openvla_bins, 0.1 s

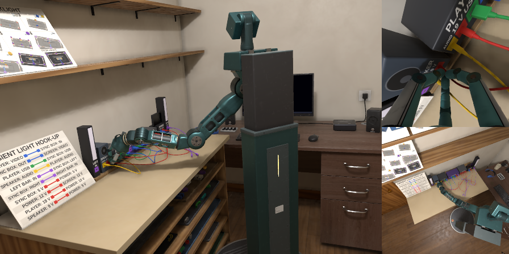R -407 176 1650, -48 76 43, 79 60 -17, 2, tips 0 -10 154, 8 5 149, -7 4 149. Base. Camera 1426, -9 -96 -25

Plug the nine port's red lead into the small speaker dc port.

128 128 128 128 128 128 0 128 129 127 128 128 128 128 128 128 128 128 128
